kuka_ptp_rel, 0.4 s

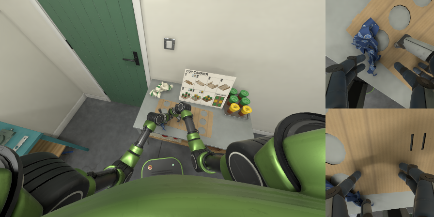R joints -3 1 88 36 -73 110, 494 -139 798, 0 -3 -100, -39 -92 2, 84, tips 0 -51 145, 12 50 146, -12 50 147. L joints -33 -1 95 26 -57 128, 455 -56 836, 18 -2 -98, 27 -96 7, 64, tips 0 41 145, 12 -40 146, -12 -40 147. Torso joints 695. Base. Head -6 60. Camera 97 -7 1684, 50 -5 -87, -10 -99 0

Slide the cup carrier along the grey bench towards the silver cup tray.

R: GRIP(85.0)
L: PTP_REL {A1 0.02, A2 1.39, A3 -5.81, A4 0.15, A5 2.35, A6 -1.23}
